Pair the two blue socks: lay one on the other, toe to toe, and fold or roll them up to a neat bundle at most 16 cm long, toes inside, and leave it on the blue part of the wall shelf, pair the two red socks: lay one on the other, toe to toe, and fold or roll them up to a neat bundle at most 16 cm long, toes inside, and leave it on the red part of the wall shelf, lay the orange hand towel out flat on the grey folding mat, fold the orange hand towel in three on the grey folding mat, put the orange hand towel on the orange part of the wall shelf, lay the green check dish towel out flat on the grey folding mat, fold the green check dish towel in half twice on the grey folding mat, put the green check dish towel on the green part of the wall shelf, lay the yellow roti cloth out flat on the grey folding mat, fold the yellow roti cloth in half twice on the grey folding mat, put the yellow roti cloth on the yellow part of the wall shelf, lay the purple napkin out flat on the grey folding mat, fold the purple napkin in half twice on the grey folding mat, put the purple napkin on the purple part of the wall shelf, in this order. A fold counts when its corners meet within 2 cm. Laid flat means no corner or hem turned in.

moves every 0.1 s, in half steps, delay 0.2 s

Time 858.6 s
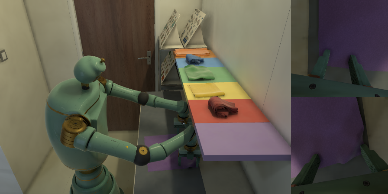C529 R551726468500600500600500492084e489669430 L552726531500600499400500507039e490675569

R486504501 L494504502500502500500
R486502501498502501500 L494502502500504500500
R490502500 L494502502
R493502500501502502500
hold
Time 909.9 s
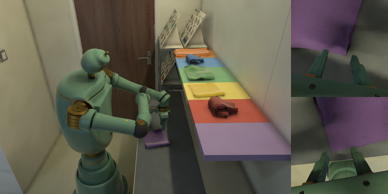C529 R491717540502600495511495401045e487663471 L522717545498600497488503599046e490684609

R499514513499500498496 L498514514497500500496
R499514506e495516511 L499518508
R500516503500500500500 L498518504
R500520500 L498520501
R499522498 L498518501
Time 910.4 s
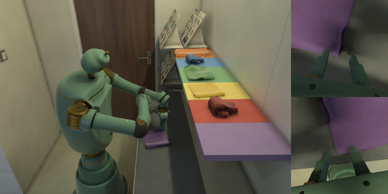C529 R491722543502600495511495401041e486667474 L521722548498600495487505599042e487687611

R499514498 L498510501
hold
hold
L499500498
R500500500 L499502498
R500504500 L498504501
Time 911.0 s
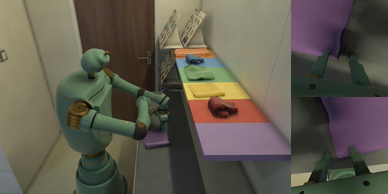C529 R491725543502600495511495401041e485669474 L521725548498600495487505599042e486689611

L498504501
R498504501 L500506500
R498504501 L499506498
R499506498 L499504498
R499506498 L498504501
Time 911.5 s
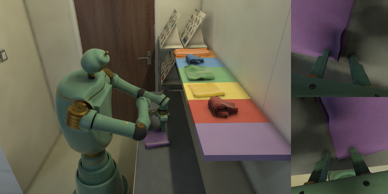C529 R492726543502600495510495401041e485670474 L521726548498600495487505599042e485690611

R499506498500500500495 L500506500500500500494
R499506496 L499506498
R500506493497500500494 L499504496500500500494
R500506493497500500494 L500504493
R501506492498500501494 L500504490498500501495
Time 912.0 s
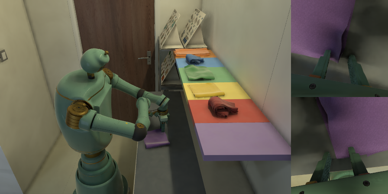C529 R491726543502600495510495401035e485670473 L521726548499600496487504599032e485690610

R502504489498500501495 L500504490
R502504489497500500494 L500504490497502500494
R500504490499498498494 L500504490
R501506492500498500494 L500502493500500500494
R501506492498500501494 L500504490
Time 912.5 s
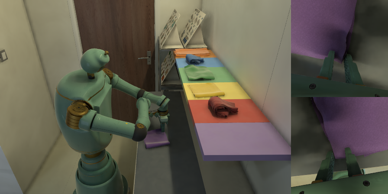C529 R492726541502600495511495401021e485670472 L521726547499600495488504599022e485690609

R501504492498500501494 L500504493500500500494
R500504493500500500494 L501504494
R498504494500500500495 L502504496500500500497
R500506493500500500497 L501504494
R500506493500500500497 L501504494500500500497
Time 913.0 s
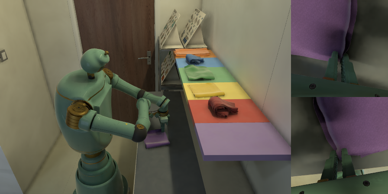C529 R492726540502600495511494401006e485670471 L522726545499600496488504599004e486690608

R500504493 L501504494
R500504493498502501497 L501504494
hold
R500506497500500500500
R500506497500500500504 L499504498500500500504
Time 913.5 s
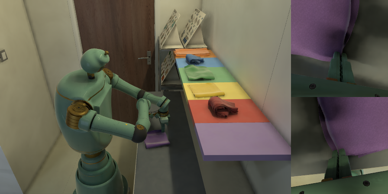C529 R492726539502600495510494401002e485669470 L522726544498600496488504599002e486690607

R500504497
hold
L500504500
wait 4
R500496497497500500500 L500492497497500500500
R499486496494500499500 L500482493494500499500
R499476496492500499500 L501474492492500499500
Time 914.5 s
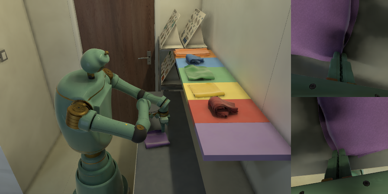C529 R492726538502600494510494401002e485669469 L522726543499600495488505599002e486690607

R498472494492500499500 L501472492492500499500
R499474491493500500500 L500474490492500499500
R500478490493500500500 L500478490492500499500
R498488494493500500500 L501486494
L499494498498500501500
